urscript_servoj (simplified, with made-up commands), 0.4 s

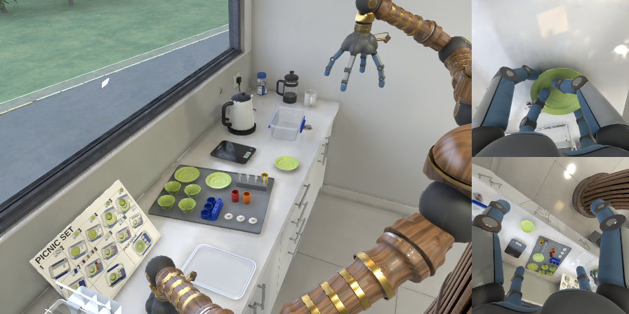R joints 78 92 -61 116 105 -115 -48, 515 -454 565, 0 0 -100, 0 100 0, 195, tips 0 -110 179, 109 0 179, 0 109 179, -109 0 179. L joints 65 69 -106 77 72 -70 58, 671 516 23, 0 0 -100, -77 -64 0, 11, tips 0 16 179, 43 0 180, 0 -14 178, -97 0 179. Torso joints 501. Base. Camera 152 879 1102, 47 -67 -57, -82 -57 -2
right: servoj([1.3591, 1.6012, -1.0584, 2.0214, 1.8389, -2.0114, -0.8402])
right: rq_move(0)
right: set_thumb([0.000, -0.110, 0.179])
right: set_index([0.109, 0.000, 0.179])
right: set_middle([0.000, 0.109, 0.179])
right: set_ring([-0.109, 0.000, 0.179])
left: servoj([1.1349, 1.2054, -1.8572, 1.3454, 1.2563, -1.2262, 1.0164])
left: rq_move(240)
left: set_thumb([0.000, 0.016, 0.179])
left: set_index([0.043, 0.000, 0.180])
left: set_middle([0.000, -0.014, 0.178])
left: set_ring([-0.097, 0.000, 0.179])
set_torso([0.501])
set_base([0.000, 0.000, 0.0000])

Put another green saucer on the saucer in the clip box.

right: servoj([1.3802, 1.6320, -1.1291, 2.0203, 1.8303, -1.9354, -0.8078])
right: rq_move(23)
right: set_thumb([0.000, -0.097, 0.179])
right: set_index([0.097, 0.000, 0.179])
right: set_middle([0.000, 0.097, 0.179])
right: set_ring([-0.097, 0.000, 0.179])
left: servoj([1.1439, 1.2216, -1.8515, 1.3731, 1.2616, -1.2416, 1.0284])
left: rq_move(236)
left: set_thumb([0.000, 0.018, 0.179])
left: set_index([0.029, 0.001, 0.175])
left: set_middle([0.001, -0.017, 0.180])
left: set_ring([-0.081, 0.000, 0.182])
set_torso([0.503])
